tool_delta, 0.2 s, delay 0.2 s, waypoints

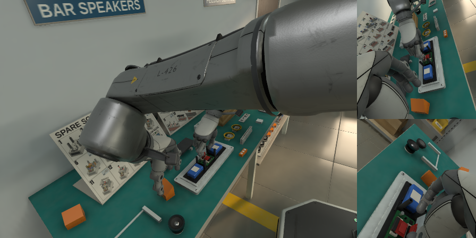R 56 495 595, -8 99 6, -66 -1 -75, 19, tips 16 26 122, 17 76 123, 7 47 80, -11 43 71. L -64 347 333, 0 100 0, -30 0 -95, 66, tips 12 -10 134, 26 -92 135, 7 -92 135, -11 -44 71. Base. Camera 565, -5 49 87, 99 11 0

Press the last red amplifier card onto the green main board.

R502501513500500500501t500500500i500500500m500500501r500500501 L500500500500500500499t500500500i500501500m500500500r500500500 B500499500
